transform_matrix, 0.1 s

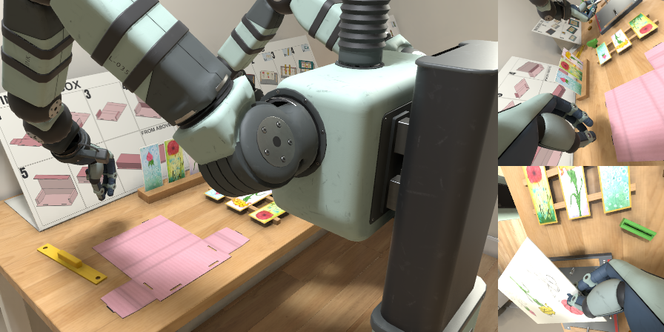R 360 -257 128, -86 -48 -16, 15 5 -99, 0, tips 12 34 104, 20 41 105, 4 42 105, -8 36 47. L 441 222 123, 0 0 -100, -50 86 0, 4, tips 12 -31 105, 20 -48 106, 5 -48 105, -8 -34 55. Base. Camera -272 583 531, 62 -66 -43, -73 -68 0
right matrix: -0.483 0.153 -0.862 0.360 0.875 0.046 -0.482 -0.257 -0.034 -0.987 -0.156 0.128; gripper: 0.000; thumb: 0.012 0.034 0.104; index: 0.020 0.041 0.105; middle: 0.004 0.042 0.105; ring: -0.008 0.036 0.047
left matrix: -0.865 -0.502 -0.004 0.441 -0.502 0.865 -0.003 0.222 0.005 -0.001 -1.000 0.123; gripper: 0.004; thumb: 0.012 -0.031 0.105; index: 0.020 -0.048 0.106; middle: 0.005 -0.048 0.105; ring: -0.008 -0.034 0.055
base: 0.000 0.000 0.000

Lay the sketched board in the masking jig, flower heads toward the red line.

right matrix: -0.628 0.144 -0.765 0.357 0.778 0.074 -0.624 -0.261 -0.034 -0.987 -0.158 0.126; thumb: 0.018 0.067 0.083; index: 0.013 0.022 0.095; middle: 0.004 0.028 0.096
left gripper: 0.005; thumb: 0.012 -0.030 0.105; ring: -0.008 -0.034 0.056
